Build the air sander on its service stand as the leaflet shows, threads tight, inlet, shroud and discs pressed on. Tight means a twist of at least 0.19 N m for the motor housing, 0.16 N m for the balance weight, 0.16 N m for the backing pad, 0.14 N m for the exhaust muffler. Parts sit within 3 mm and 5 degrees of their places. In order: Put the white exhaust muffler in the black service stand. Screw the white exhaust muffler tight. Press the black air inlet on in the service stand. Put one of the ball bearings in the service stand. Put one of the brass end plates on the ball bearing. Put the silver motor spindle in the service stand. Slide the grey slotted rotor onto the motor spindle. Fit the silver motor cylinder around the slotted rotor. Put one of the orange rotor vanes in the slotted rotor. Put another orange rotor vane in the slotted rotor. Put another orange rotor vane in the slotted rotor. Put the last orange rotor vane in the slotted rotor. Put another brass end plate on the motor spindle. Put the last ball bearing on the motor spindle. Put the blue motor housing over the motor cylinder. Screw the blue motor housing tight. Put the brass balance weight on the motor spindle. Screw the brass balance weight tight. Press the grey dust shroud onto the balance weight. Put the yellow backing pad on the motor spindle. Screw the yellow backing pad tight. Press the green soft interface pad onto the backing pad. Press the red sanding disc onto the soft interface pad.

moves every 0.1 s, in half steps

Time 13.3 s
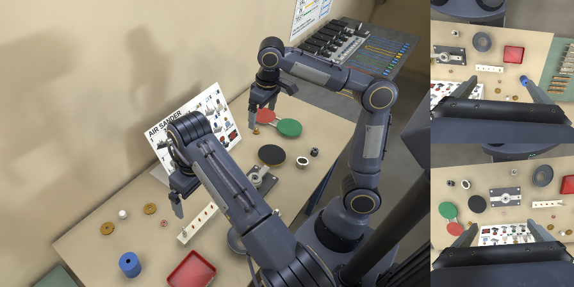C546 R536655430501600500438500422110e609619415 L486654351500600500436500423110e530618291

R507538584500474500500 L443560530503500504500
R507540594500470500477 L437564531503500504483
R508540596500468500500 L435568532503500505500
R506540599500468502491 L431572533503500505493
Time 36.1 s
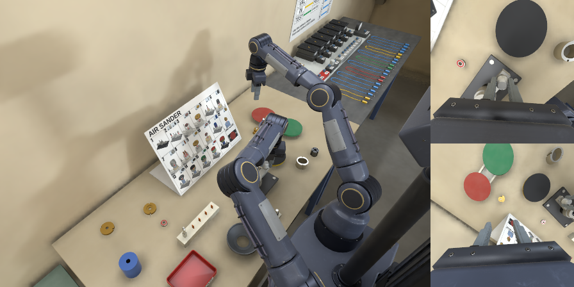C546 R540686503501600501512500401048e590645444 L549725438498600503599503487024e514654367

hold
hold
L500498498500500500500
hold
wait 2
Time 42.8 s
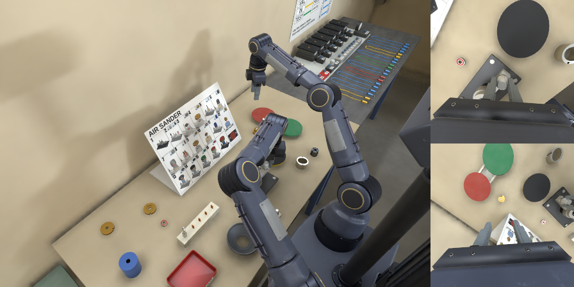C546 R540686503501600501512500401048e590645444 L549726438498600503599503485024e514654367

hold
L504500497500506502500
hold
L502498498500500500500
hold
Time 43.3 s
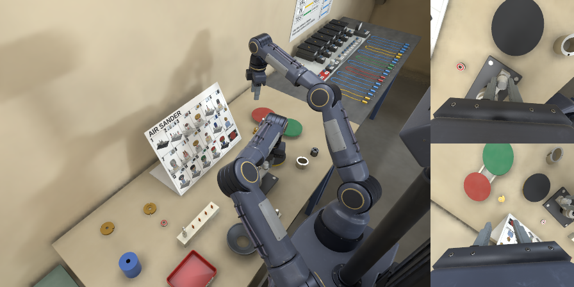C546 R540686503501600501512500401048e590645444 L549726438498600502598503480024e514654367

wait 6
L502498498500500500514
L502498498500494502510
L502498498500482502500
L502498498502450502500
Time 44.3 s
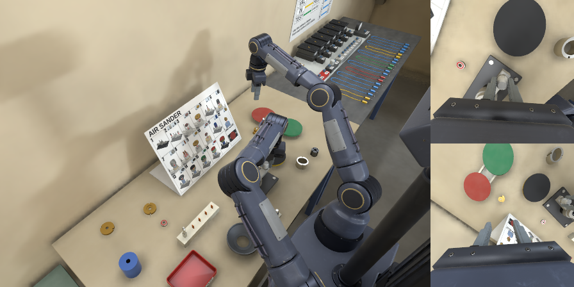C546 R540686503501600501512500401048e590645444 L549726438497600502599503486024e514654368

L502500498504416499500
L502498498504394497500
L497498496504384497500
L500498498504380499500
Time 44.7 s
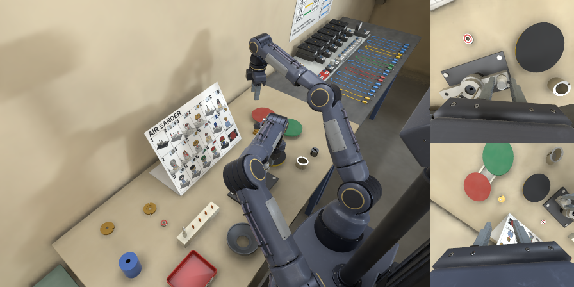C546 R540686503501600501512500401048e590645444 L549726438497600502583501556034e518650367

L499498496504382497500
L501498496504382497500e518486496
L499498496504384497500
L502500498504384497500
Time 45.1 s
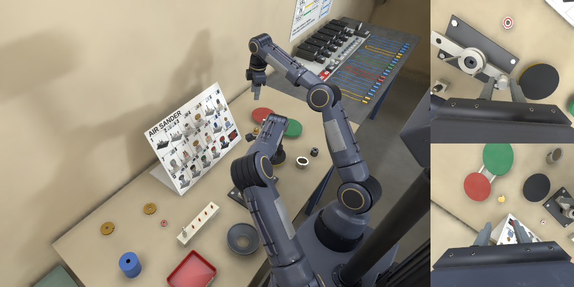C546 R540686503501600501512500401048e590645444 L549726437497600502511498599034e523646366

L500498498504380497500
L500498498504382497500
L500498498504382499500
L501498496504382499500
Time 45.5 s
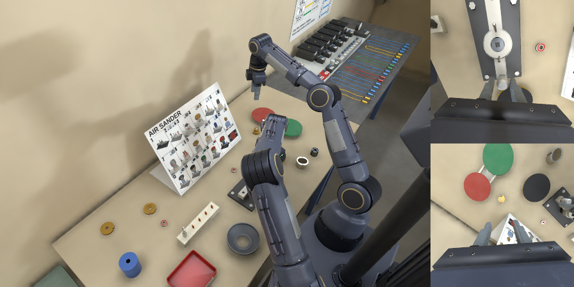C546 R540686503501600501512500401048e589645444 L549726437497600502429496571034e529642365

L502496498505380497500
L500498498505382497500
L500498498504382497500
L499498496504380497500
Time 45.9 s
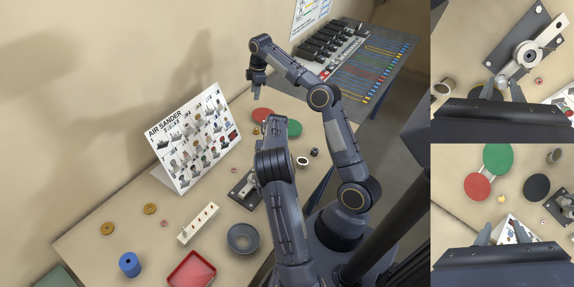C546 R540686503501600501512500401048e589645444 L549726437497600502401497490034e536639364

L499498496505380497500
L499500496505382497500
L500500498504382497500e527496503
L500498498504380497500
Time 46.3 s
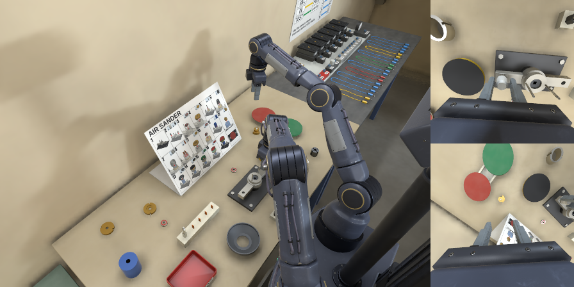C546 R540686503501600501512500401048e589645444 L549726437497600502445500417034e543637364

L500498498504380497500
L501498496505382497500
L502498498505380497479
L502498498504380497500
